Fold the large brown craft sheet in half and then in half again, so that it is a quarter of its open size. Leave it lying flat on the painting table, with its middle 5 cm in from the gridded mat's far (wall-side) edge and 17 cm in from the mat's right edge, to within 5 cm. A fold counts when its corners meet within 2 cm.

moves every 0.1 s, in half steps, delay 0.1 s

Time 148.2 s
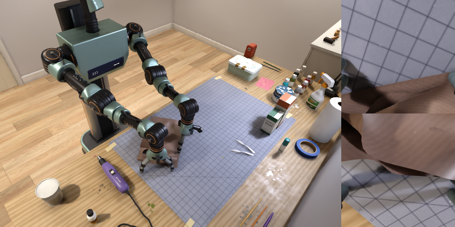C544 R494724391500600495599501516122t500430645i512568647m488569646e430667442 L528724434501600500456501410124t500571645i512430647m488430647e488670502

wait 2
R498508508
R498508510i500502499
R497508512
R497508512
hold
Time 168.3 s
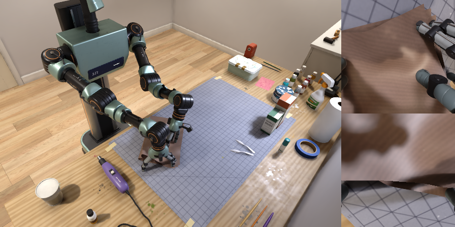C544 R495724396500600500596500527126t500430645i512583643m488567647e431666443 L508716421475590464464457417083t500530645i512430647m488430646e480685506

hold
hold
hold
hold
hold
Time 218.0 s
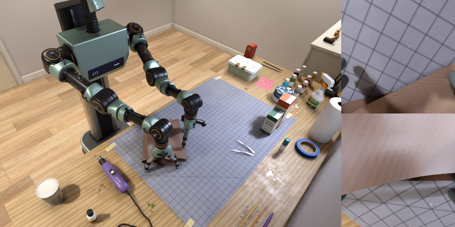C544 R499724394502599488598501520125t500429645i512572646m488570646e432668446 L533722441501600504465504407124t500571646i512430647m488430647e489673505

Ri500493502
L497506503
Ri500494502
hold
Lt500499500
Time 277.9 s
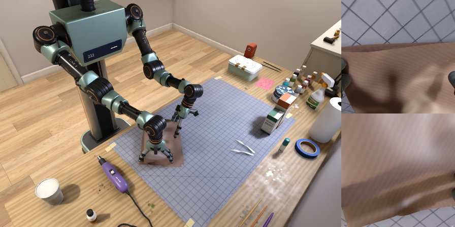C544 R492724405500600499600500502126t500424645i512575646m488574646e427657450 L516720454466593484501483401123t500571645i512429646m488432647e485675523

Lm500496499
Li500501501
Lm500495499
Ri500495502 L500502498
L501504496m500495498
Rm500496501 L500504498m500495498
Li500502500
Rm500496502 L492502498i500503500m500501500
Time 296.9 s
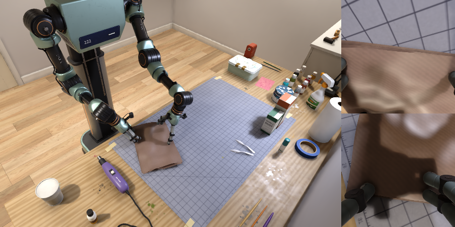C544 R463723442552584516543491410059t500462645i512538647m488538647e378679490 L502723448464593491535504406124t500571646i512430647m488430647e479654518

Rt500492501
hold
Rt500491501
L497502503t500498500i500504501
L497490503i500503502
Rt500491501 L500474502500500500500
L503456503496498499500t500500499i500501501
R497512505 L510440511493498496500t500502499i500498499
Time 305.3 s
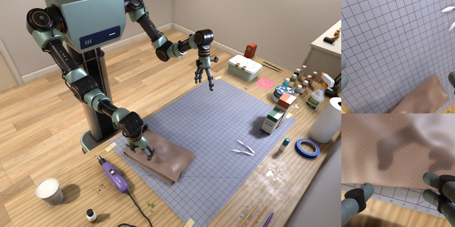C544 R475708404510598514591497460059t500462646i512538647m488538646e411655450 L553671486511594469534467412124t500571645i512430646m488430647e501661552

R493496513
R496498501
hold
hold
hold
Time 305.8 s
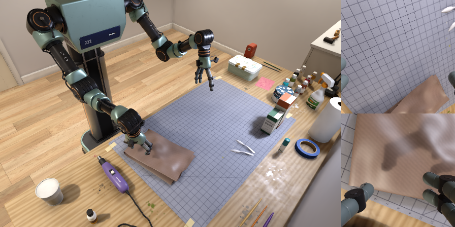C544 R473708408508598518595498468059t500462646i512538647m488538646e410657452 L553671486511594469534467412124t500571645i512430646m488430647e501661552

hold
R496498501
hold
R498498501
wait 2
R498494501 L498494501
R498480501e502480499 L498482501e499482496
R498464501e502462499 L498464500e499464496
R498450500e503452497 L498450501e501452496
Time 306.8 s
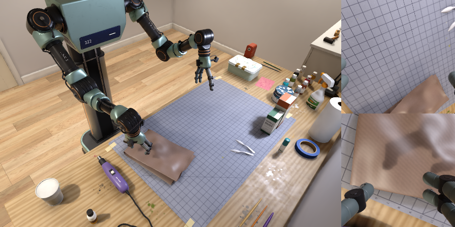C544 R473706408508598518595498468059t500462646i512538647m488538646e410657452 L553670486511595469534467412124t500571645i512430646m488430647e501660552

R498446501e503454497 L498444501e504452493
R498448501e503454497 L498448501e503454495
R498454501e502454499 L498454500e501456496
R498460501e501454496 L498458501e499458498
R498468501e500456498 L498466501e496460499
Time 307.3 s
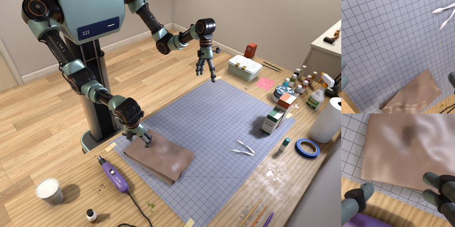C544 R473693408508598518595498468059t500462646i512538647m488538646e410645452 L553657486511594469534467412124t500571645i512430646m488430647e501648552

R498482501e500468498 L498482501e496474501
hold
R498498500
hold
hold
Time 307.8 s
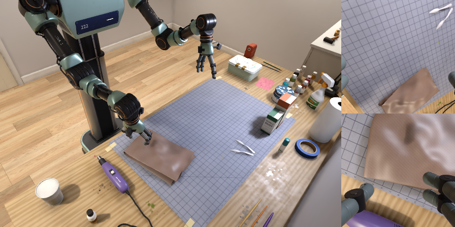C544 R473689408508598518595498468059t500462646i512538647m488538646e410639452 L553653486511594469534467412124t500571645i512430646m488430647e501642552

R497498503501492504500
R494500507500486510500
R496502507501482513500 L498496501
R498504508501482513500
R495508511503476513500
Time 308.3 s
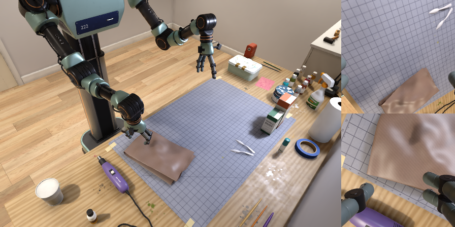C544 R472690409501598519597504476059t500462646i512538647m488538646e413636451 L553653486511594469534467412124t500571645i512430646m488430647e501642552

R492512517505470514500
R489516520505468512500
R489516520506468510500
R489516520506468508500
R489516520507468504500
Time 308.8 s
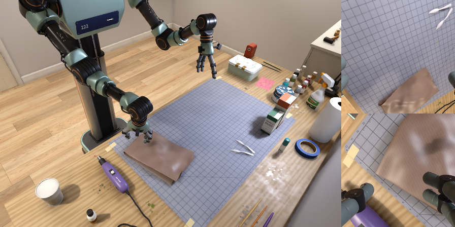C544 R471694413485597521599515502059t500462646i512538647m488538646e418632451 L553653486511594469534467412124t500571645i512430646m488430647e501642552

R489518520508468502500
R489518520508468502500
R491514520508470500500
R491516520509470498500
R489518520509470498500
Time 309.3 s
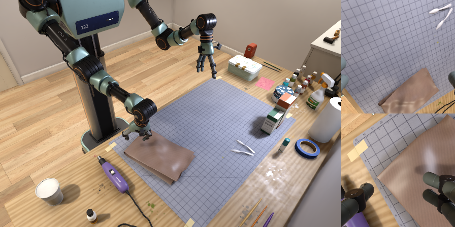C544 R468699417476595522594516531059t500462646i512538647m488538646e420631453 L553653486511594469534467412124t500571645i512430646m488430647e501642552

R489516520507470496500
R489516520507470496500
R489518520509470496500
R491518520509470496500
R491518520510470494500
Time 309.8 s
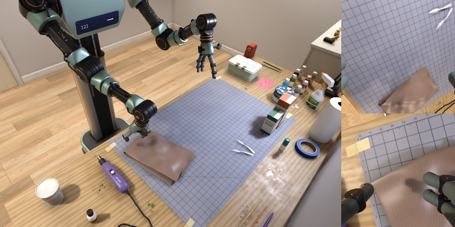C544 R466704422473594523582510557059t500462646i512538647m488538646e419634456 L553653486511594469534467412124t500571645i512430646m488430647e501642552

R491516520510470494500
R491518520510468494500
R493516519508470494500
R493518519510470494500
R494514515510470494500
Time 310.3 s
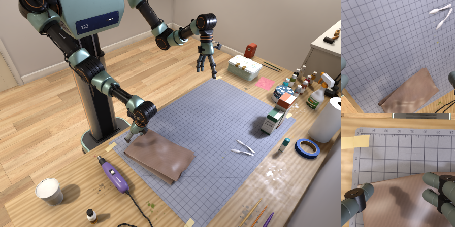C544 R465709427471593523563501578059t500462646i512538647m488538646e418636459 L553653486511594469534467412124t500571645i512430646m488430647e501642552

R495508511510472494500
R496504507505484495500
hold
hold
R496496501500500500500
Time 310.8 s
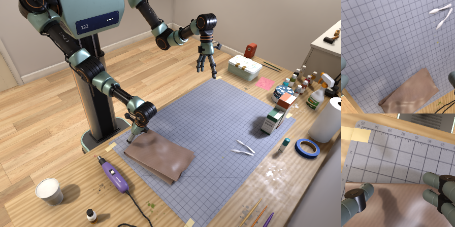C544 R464712430471593523548494588059t500462646i512538647m488538646e418637461 L553653486511594469534467412124t500571645i512430646m488430647e501642552

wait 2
R496508501502492499500
R493516502505484497500
R493518502503488497500
R496516501499496496500
R495516503
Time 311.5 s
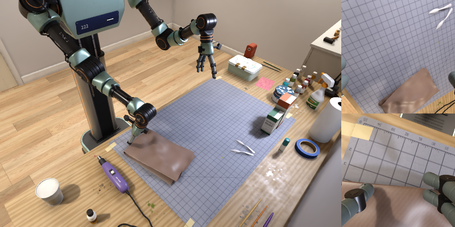C544 R464714430470593523541491591059t500462646i512538647m488538646e418637460 L553653486511594469534467412124t500571645i512430646m488430647e501642552

R493516504497500497500
R492516506497502497500
R490518508497502497500
R493516504496502499500
R493516504496502499500
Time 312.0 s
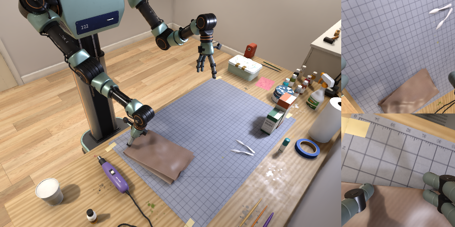C544 R463719431472594521541492591059t500461646i512538647m488538646e416639462 L553653486511594469534467412124t500571645i512430646m488430647e501642552

R495512503496502499500t500499499
R495510503
hold
R496502501
Rt500500501
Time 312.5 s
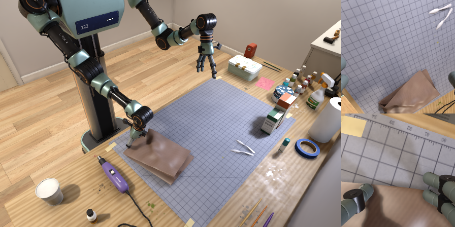C544 R462723431473594519542494590060t500461645i512538647m488538646e416640463 L553653486511594469534467412124t500571645i512430646m488430647e501642552

hold
hold
hold
R498502501m500500501
hold
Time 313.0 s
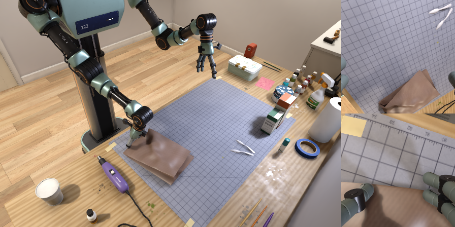C544 R462723431473594519542494590060t500461646i512538647m488538646e416640463 L553653486511594469534467412124t500571645i512430646m488430647e501642552

R498502501t500499500
R496504501
hold
R496502501m500501500
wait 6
Rt500492499i500507500m500508500
R498504501t500481499i500515500m500519500
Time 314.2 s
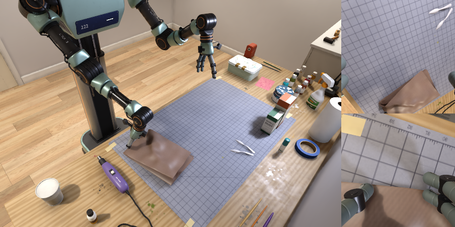C544 R462723431473594519542494590060t500461646i512538647m488538647e416639462 L553653486511594469534467412124t500571645i512430646m488430647e501642552

R498504501500502500500t500470498i500523500m500531499
R498504501498502500500t500461495i500526500m500539495
R496504501500504500500t500464493i500520500m500524498
R496504501500504500500t500480496i500514500m500510500
R496502499500504500500t500494499i500508499m500499502
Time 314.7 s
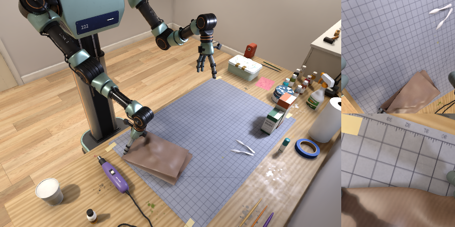C544 R462724432473595518545495589126t500419641i512568647m488578644e416639462 L553653486511594469534467412124t500571645i512430646m488430647e501642552

R498500501t500503502m500496502
R500502502500504498500t500507504m500496502
R500504502t500509505m500496501
R499504504500504500500t500511506
Rt500513506m500496501
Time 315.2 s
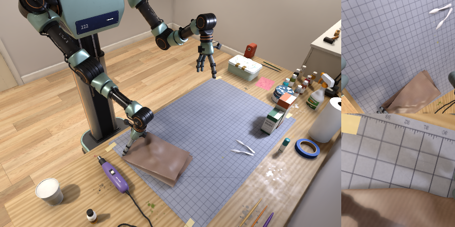C544 R463725431474595518547496588126t500417641i512574646m488575646e417639462 L553653486511594469534467412124t500571645i512430646m488430647e501642552

R497506503502502499500t500513506
R497506503502504499500t500513506
R499506506t500514506m500496502
R499506506502502499500t500514506
R499506506503502497500t500514505m500496502
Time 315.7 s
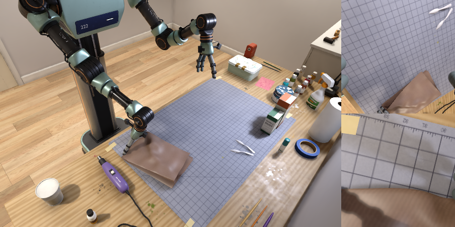C544 R463724431473595517549498587126t500422644i512574646m488575646e417638461 L553653486511594469534467412124t500571645i512430646m488430647e501642552

R499506506503504497500t500514505
R498504508
hold
R496506507504502499500
hold
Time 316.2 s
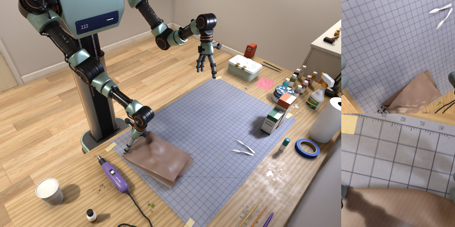C544 R464724431474595517551499586126t500427646i512574646m488573647e417639462 L553653486511594469534467412124t500571645i512430646m488430647e501642552

R497506505503502497500t500509503
R499506506503504497500t500508502
Rt500507502m500499500
Rt500506502
R497506505t500505502
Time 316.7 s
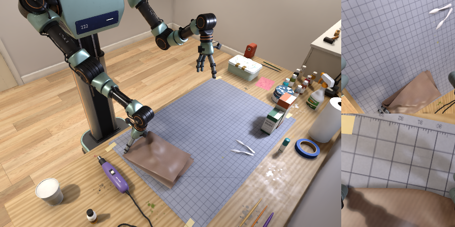C544 R464724431475595517552499585126t500428646i512574646m488572647e417639462 L553653486511594469534467412124t500571645i512430646m488430647e501642552

Rt500505502m500501500
Rt500504502
hold
Rt500504501
Rt500503501m500501499
hold
Rt500502501
Rm500502499
R495504503t500502501
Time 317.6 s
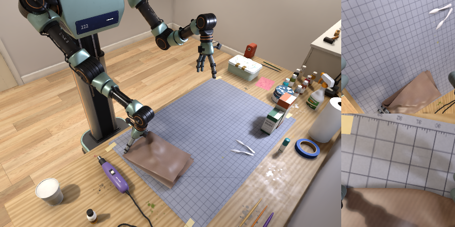C544 R464724431475595517553499585126t500426646i512574646m488573647e417639463 L553653486511594469534467412124t500571645i512430646m488430647e501642552

R495500503504500499500
R493488504506502501500
R491470504507502504500t500502500m500500501
R491452502508500508500t500500499
R496442499510500511500t500498499
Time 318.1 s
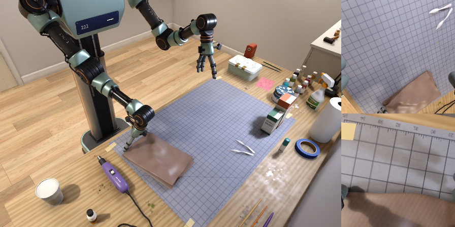C544 R464720432473594520554497584126t500428647i512574646m488575646e417639463 L553653486511594469534467412124t500571645i512430646m488430647e501642552

R504444491t500497499m500499500
R507460487503500503500
R504480493
hold
hold
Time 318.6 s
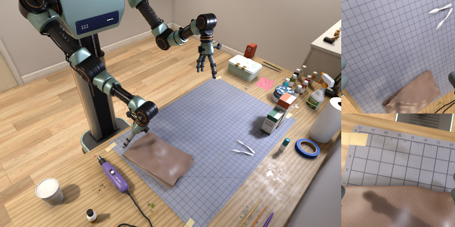C544 R465711430469592524554496584126t500425645i512574646m488574647e419636460 L553653486511594469534467412124t500571645i512430646m488430647e501642552

hold
hold
R507500496497504495500
R517502490495506488500
R517510488495506486500
R511520490495504488500
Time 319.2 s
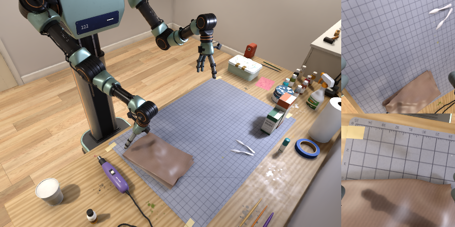C544 R468711429474594522556495583126t500425645i512574646m488574647e419636460 L553653486511594469534467412124t500571645i512430646m488430647e501642552

R503526495494502490500
R498526501496502493500
R495524505495502495500
R495522503493502496500
R495522505493504496500
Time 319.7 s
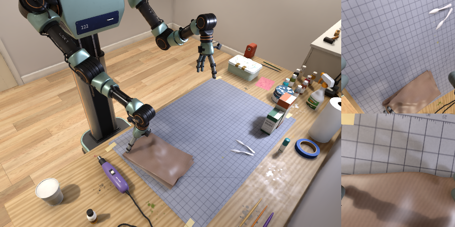C544 R469718428481596519557496582126t500425645i512574646m488574647e417637460 L553653486511594469534467412124t500571645i512430646m488430647e501642552

R495520505495504497500
R495514503497502497500
R495512503496502499500
hold
hold
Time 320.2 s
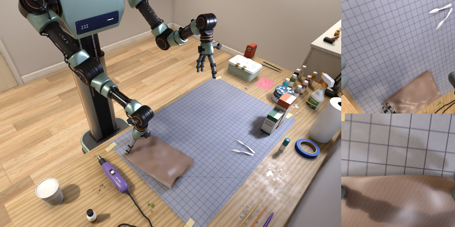C544 R468723428483597515559498580126t500425645i512574646m488574646e416640462 L553653486511594469534467412124t500571645i512430646m488430647e501642552

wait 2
R498502501
R498506501
R498506500
R496506499
R496506499
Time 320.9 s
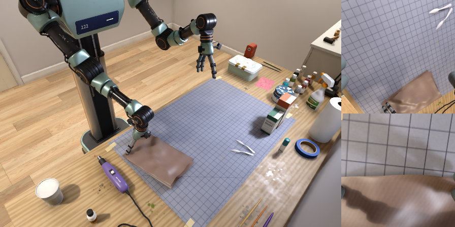C544 R468724428483597515559499580126t500425645i512574646m488574646e417639462 L553653486511594469534467412124t500571645i512430646m488430647e501642552

R496508501
Rm500499501
Rt500500501
hold
hold
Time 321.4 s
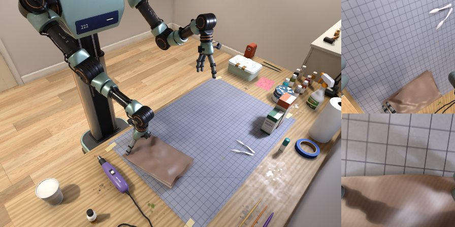C544 R469724428483597514559499580126t500425646i512574646m488574647e417639462 L553653486511594469534467412124t500571645i512430646m488430647e501642552

Rm500499500
Rm500499500
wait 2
R494494499504500501500
R494478499t500501499
R494460499507500506500
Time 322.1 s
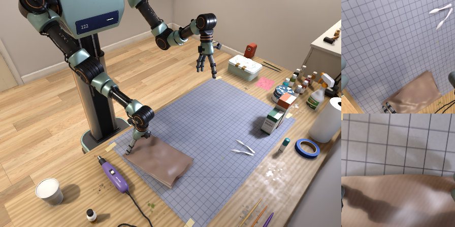C544 R468723428482597515559498580126t500424646i512574646m488574647e417638462 L553653486511594469534467412124t500571645i512430646m488430647e501642552

R496448499508500508500
R501446496506500508500
R501454494505500505500t500499500m500501500
R499470496
R497488497
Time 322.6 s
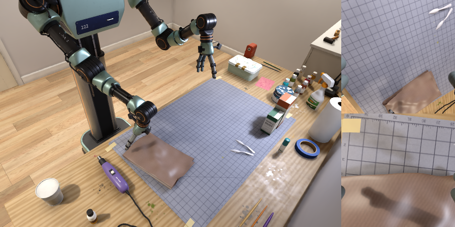C544 R469711427477595520560498580126t500425645i512574646m488574647e419636460 L553653486511594469534467412124t500571645i512430646m488430647e501642552

hold
Rm500499500
R498496500t500505500i500495500m500495500
R499492496495512495500t500512500i500488500m500488500 L498494491498500500500
R500486492492526492500t500509503i500493502m500494502 L497488481496500499500
R503480488490534491500t500501500i500499500m500499500 L497482470494500499500
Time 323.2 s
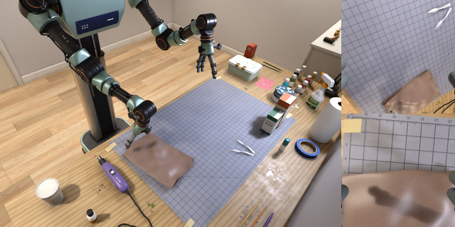C544 R469710426480596519564498577117t500432646i512566647m488566647e418637460 L553652485511594468534466412124t500571645i512430646m488430647e501642552

R506474485491534494500t500501499i500497499m500497499 L497478464
R508472483491534494500t500500499i500498499m500498499 L497478460496500499500
R509472482491534496500t500503499i500497499m500498499 L498476458
R508474483490532498500t500505501i500496501m500497501 L497478460498502500500
R510472484490534498500t500519502i500485502m500486502 L497478460496502499500
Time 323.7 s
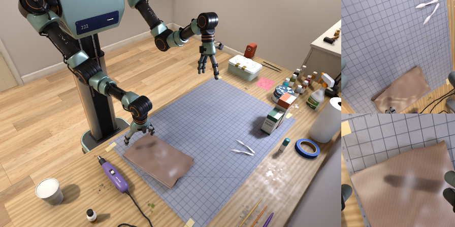C544 R472704422491598515585500553112t500435646i512563647m488564647e415641462 L553647475512593465534463413124t500571645i512430646m488430647e500639543

R510472484490534498500t500502501i500497501m500498501 L497476460
R512472484490534498500t500513501i500489501m500489501 L497476460496500499500
R512474484492532498500t500491498i500508498m500506498 L497478460
R512472484492534498500 L498478458496500499500
R512472484492532498500 L498478458
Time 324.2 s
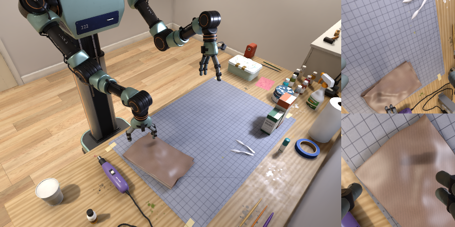C544 R476697417496599509597501525096t500443647i512556648m488556648e415640462 L553642464512592463533461414124t500571645i512430646m488430647e500634533

R514472485492532500500 L499478463496500499500
R514472485492534500500i500501500 L497480470
R512474484494534499500 L497486481496500499500
R514474485496534499500 L498492491496500499500
R515474483496534499500
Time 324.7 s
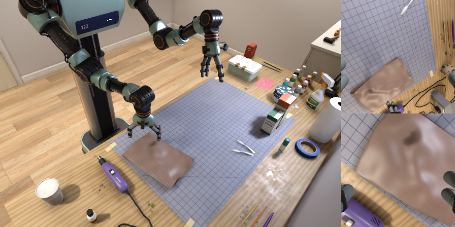C544 R480690412499600504600501494108t500437646i512562646m488562647e418637460 L553638456512591460533458415124t500571645i512430646m488430647e499629526

R515472483496534499500 L498498501
R514474485496532499500 L498498501
R514474485498532500500
R514474485499534498500
R515474483499534498500
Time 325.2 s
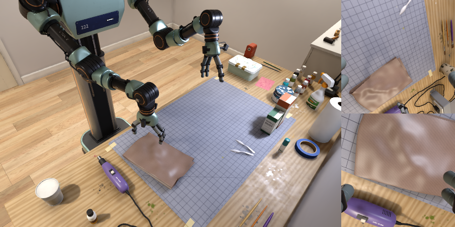C544 R484684408500600501593501464108t500437646i512562647m488562647e421632457 L553637455512591459532458415124t500571645i512430646m488430647e499629526

R515474483497534497500
R515472483499534498500
R514474485499534498500
R515474483499534498500
R516476485499532498500
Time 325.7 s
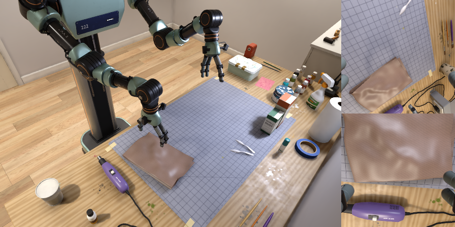C544 R489678403502600499578498437108t500437646i512562647m488562646e424626452 L553637455512591459532458415124t500571645i512430646m488430647e499629526

R516474485499532498500
R515476487497532495500
R518474486497534495500
R518474486497534495500
R518474486498534493500
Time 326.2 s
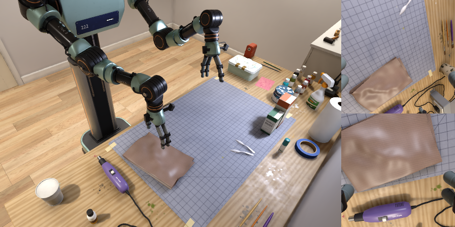C544 R494672399504600497555495416108t500437646i512562647m488562646e427618449 L553637455512591459532458415124t500571645i512430646m488430647e499629526

R517476488498534491500
R517476490496534491500
R519476490497532489500
R519478490497532487500
R519476488497534487500
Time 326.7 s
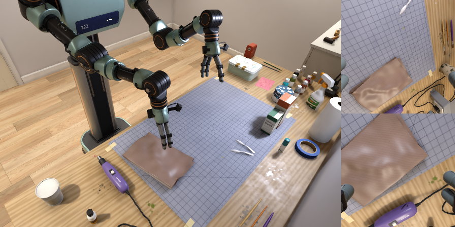C544 R500666395510599492527490404108t500437646i512562647m488562646e429613447 L553637455512591460532458415124t500571645i512430646m488430647e499629526

R519476488497534487500
R521476491497532487500
R518478492498532485500
R519478490498532485500
R519478490498532485500
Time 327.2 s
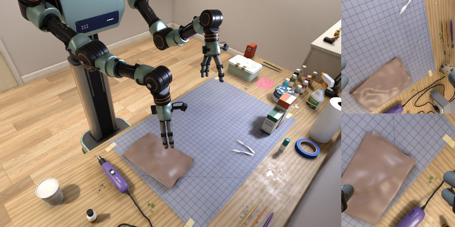C544 R506661391519597485495486401108t500437646i512562647m488562646e430611446 L553638455512591460532458415124t500571645i512430646m488430647e499629526

R521476491498532485500
R520478493496532483500
R522480493496532483500
R522480493498532483500
R523478491498532481500
